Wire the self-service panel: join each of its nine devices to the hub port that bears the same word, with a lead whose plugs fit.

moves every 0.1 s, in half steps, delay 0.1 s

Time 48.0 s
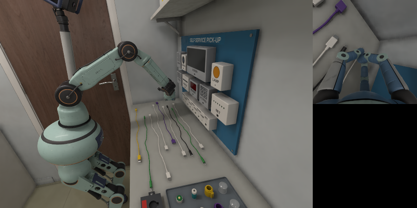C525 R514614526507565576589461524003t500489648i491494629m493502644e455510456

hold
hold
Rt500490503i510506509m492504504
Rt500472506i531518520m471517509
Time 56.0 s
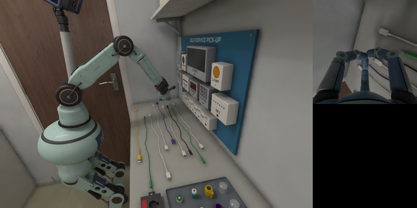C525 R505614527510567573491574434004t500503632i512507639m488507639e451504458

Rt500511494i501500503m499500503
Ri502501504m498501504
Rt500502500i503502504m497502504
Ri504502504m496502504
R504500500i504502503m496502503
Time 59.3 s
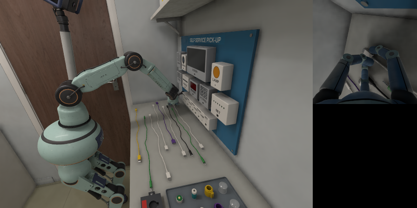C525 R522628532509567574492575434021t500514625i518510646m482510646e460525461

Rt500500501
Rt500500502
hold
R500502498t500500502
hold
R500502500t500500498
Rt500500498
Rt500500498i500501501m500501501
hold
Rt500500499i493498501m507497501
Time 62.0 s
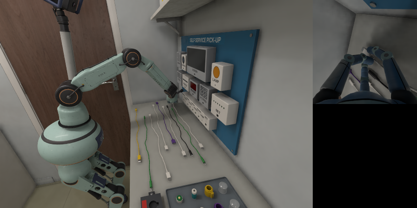C525 R519623531510567574492575434014t500515626i513507649m486507649e458517460

R464480486
R470484488
R482490492
R494496498
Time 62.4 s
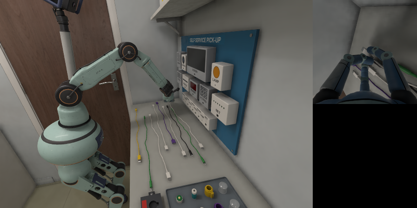C525 R512619528510567574492575434014t500515626i513507649m486507649e455510458

hold
hold
R492484494500504500500
R482464486500508500500
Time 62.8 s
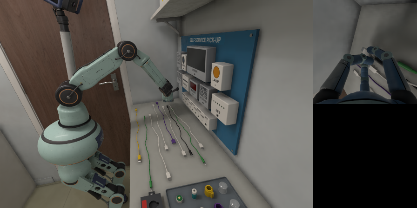C525 R511617528511567574491575434014t500514626i513507649m486507649e454508458

R470442476500514498500
R464428470500518498500
R462422472500518500500
R460422472498518500500
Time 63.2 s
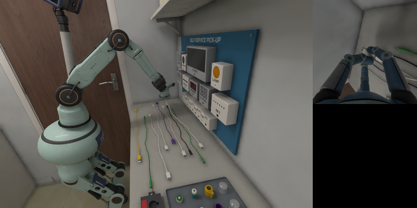C525 R504602522520566572484575436014t500515626i513507649m486507649e443492454

R458422472498518498500
R460422472500518498500
R460420470500520498500
R460424470500520500500
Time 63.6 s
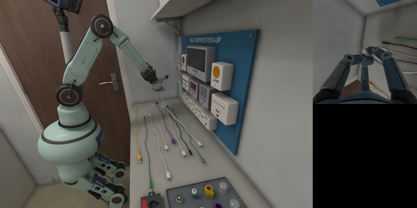C525 R496585515532566568476575439014t500515626i513507649m487507649e426476447

R468440476500514500500
R478458482498510500500
R490480492
hold
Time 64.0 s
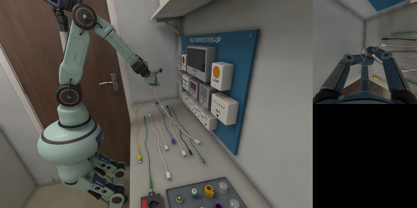C525 R490575511538566565471575441014t500515626i513507649m487507649e415469443

hold
hold
B499498500
B499493500
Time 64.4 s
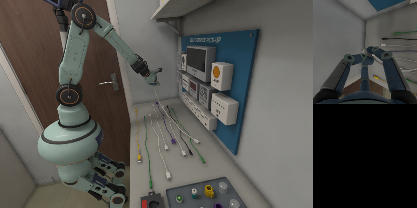C525 R491575511538566565471575440014t500514626i513507649m487507649e415469442

B500485500
B501478500
B500473500
B500470500
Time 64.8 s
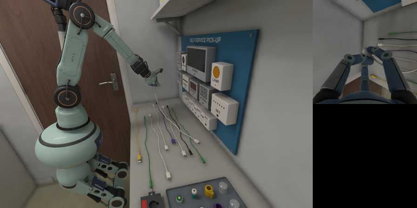C525 R492575502538566565471575440014t500515626i513507649m487507649e417469434

B500468500
B500469500
R500500500 B500472500
B500476500
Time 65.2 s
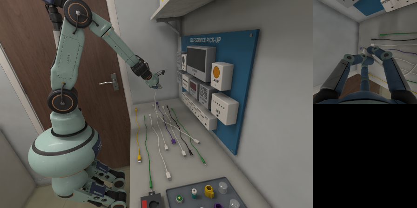C525 R494575488538566565471575441014t500515626i513507649m487507649e419469420

B500483500
B500490500
hold
hold
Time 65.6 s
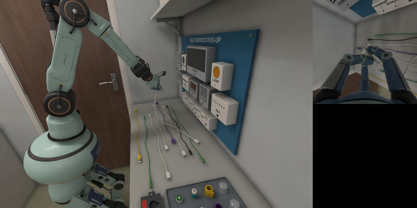C525 R495575483538566565471575441014t500515626i513507649m487507649e420469415

hold
hold
hold
hold
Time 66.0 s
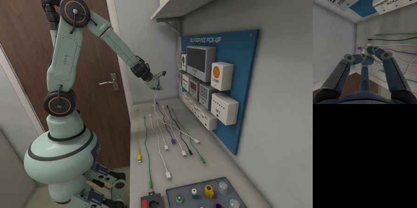C525 R495575484538566565471575441014t500514626i513507649m487507649e420469416

hold
hold
R500502498
R498508492498504504500
R496516484494510508500
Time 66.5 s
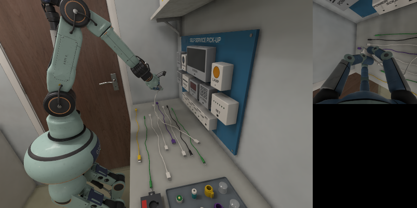C525 R495576483538567564469574440014t500515626i513507649m487507649e420469415

R496524472492516514500
R496530464490520516500
R498530460490522516500
R500530460490524516500
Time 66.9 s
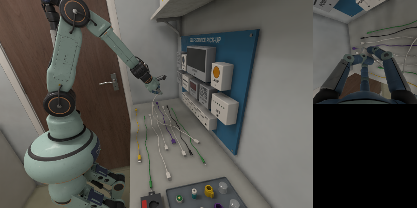C525 R494582475538575554453566441014t500515626i513507649m487507649e420469415

R502526460490524514500
R504524458490526512500
R504522458490528508500
R506522458492528506500
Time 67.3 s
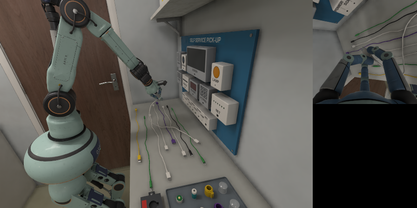C525 R495588465541582540436557448014t500514626i513507649m487507649e420469415

R510518460494528506500
R512516462494528504500
R512512470492518500500
R508508478492510498500
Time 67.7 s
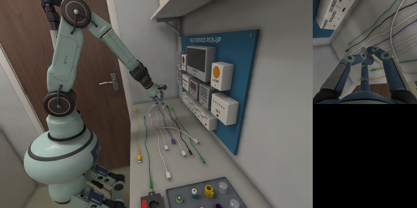C525 R498591457545585529426553459014t500514626i513507649m487507649e422470415

R506506480492506498500
R508504482492506496500
R510504482494506496500
R510506482494506496500
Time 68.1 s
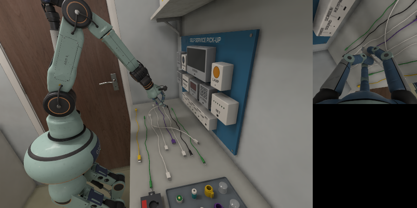C525 R500592453548585522425552459014t500515626i513507649m487507649e422470415

R516506472496514492500
R524506460498526490500e510506502
R526506454500532488500
R540498458502534484500
